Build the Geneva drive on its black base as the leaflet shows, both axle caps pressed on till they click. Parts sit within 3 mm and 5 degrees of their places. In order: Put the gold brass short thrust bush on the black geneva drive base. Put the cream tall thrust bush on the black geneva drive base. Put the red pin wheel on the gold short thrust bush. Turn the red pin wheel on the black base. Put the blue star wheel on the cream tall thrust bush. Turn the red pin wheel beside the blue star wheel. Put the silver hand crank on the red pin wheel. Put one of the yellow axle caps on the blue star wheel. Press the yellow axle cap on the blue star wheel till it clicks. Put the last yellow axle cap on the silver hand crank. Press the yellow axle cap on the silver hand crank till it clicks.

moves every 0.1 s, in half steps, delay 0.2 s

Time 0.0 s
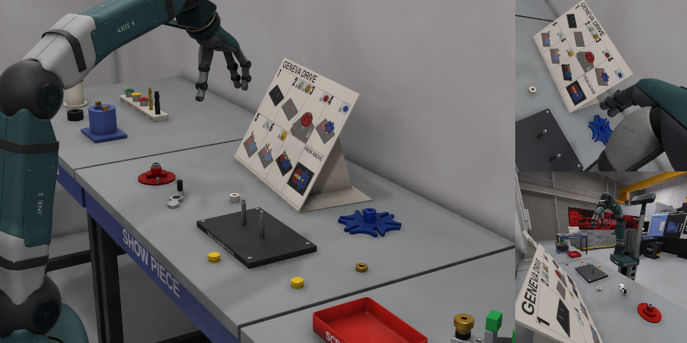C520 R479603655499600501565500576096t515488623i524605624m506606625e410580565

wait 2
Ri501500500
Ri502500500m501500500
Rm502500500
Rm502500500
hold
Ri501500500
hold
Rt500501500i500499500m500499500
R510512495500502500500t500511501i500485501m500488500
R527530488500506500500t500512501i500485501
R548550480500510500500t500514501i500487500m500488500
R565566471500514500500t500513500i500489500m500488500
R575576466500516500500t500512500i500488500m500488500
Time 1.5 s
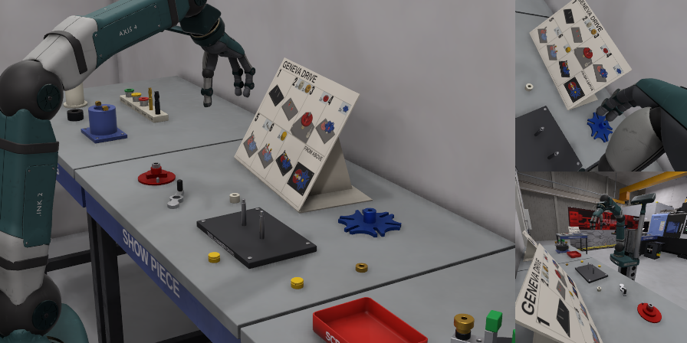C520 R483607653499600501567500574080t515499624i524591625m506596625e410580565

R579582465500516500500t500512500i500488500m500488500
R579582465500516500500t500511500i500495500m500488500
R579582465500516500500t500503500i500495500m500495500
R580582463500516498500t500502500m500495500
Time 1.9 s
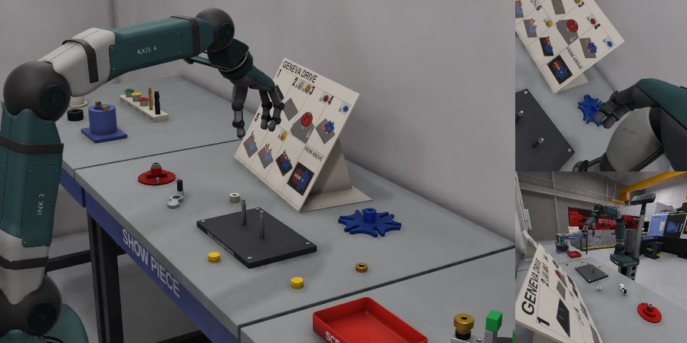C520 R497623647499600500575501566051t515513624i524578625m506581625e413581566

R580582463500514498500t500499500i500499500m500499500
R580580463498514498500t500507499i500497499m500496499
R582582463498514500500t500501500i500499500m500499500
R582582463500514500500t500507499i500496500m500496499
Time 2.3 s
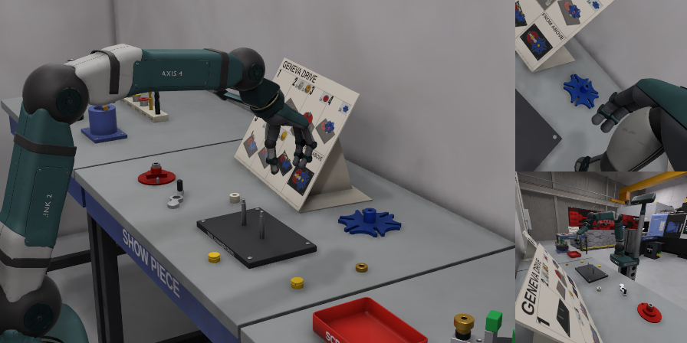C520 R513639641499600500582501558044t515516624i524575625m506575625e419582568

R580582463500512498500t500499500i500501500m500501500
R577580465500512498500
R577580465500512500500t500498500i500502500
R569572468500510500500
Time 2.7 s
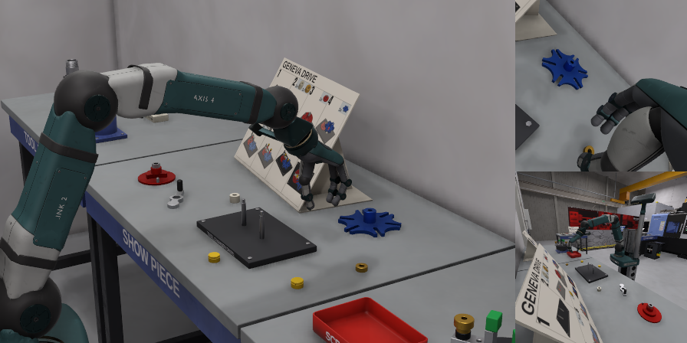C520 R529656634499600500587501550037t515521624i524573625m506573625e430586572

R557558473500508498500
R536536481
R517516491
R504502496
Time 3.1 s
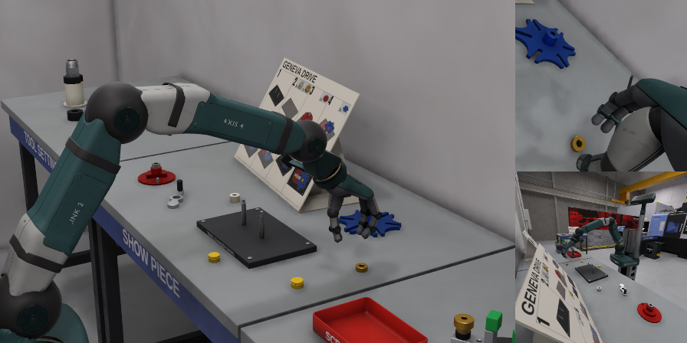C520 R542670628499600500590501544040t515519624i524574625m506575625e441592575

R500498498500500500500
hold
hold
R504512500
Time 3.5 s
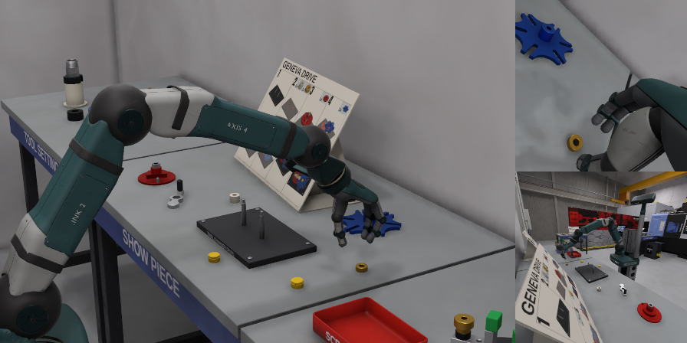C520 R543671628499600500590501544040t515519624i524574625m506575625e443593575

R510530503
R513548507
R517558508
R514558505
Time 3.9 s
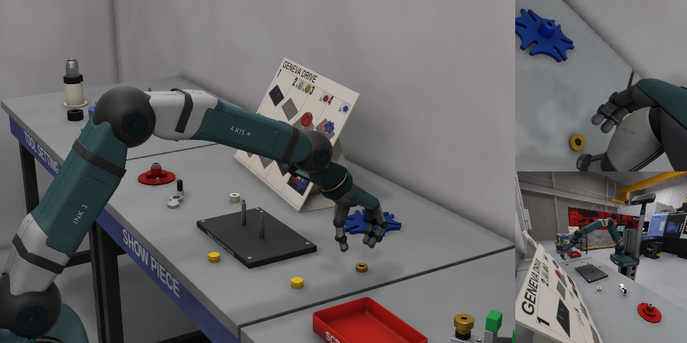C520 R544675628499600500590501544040t515519624i524574625m506575625e444594576

R508550503
R502530502
R500514500
hold
